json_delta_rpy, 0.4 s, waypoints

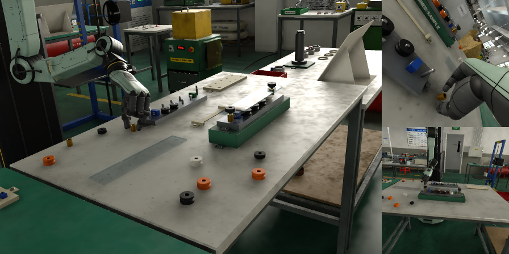R 491 53 22, 9 -34 -94, 100 2 8, 16, tips 19 32 149, 20 80 150, 8 53 90, -14 49 80. Base. Camera 1359 -638 435, -63 69 -37, 75 65 -6

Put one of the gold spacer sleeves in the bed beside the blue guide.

{"arm": {"position": {"x": 0.0, "y": 0.0, "z": 0.1}, "grip": 0.07, "thumb": {"thumb_x": 0.0, "thumb_y": 5.0, "thumb_z": 0.0}, "index": {"index_x": 0.1, "index_y": -5.1, "index_z": 0.1}, "middle": {"middle_x": -0.3, "middle_y": 0.2, "middle_z": 0.2}, "ring": {"ring_x": 0.0, "ring_y": 0.0, "ring_z": -0.2}}, "base": {"forward": -0.7, "left": 0.0, "turn_left": 0.0}}
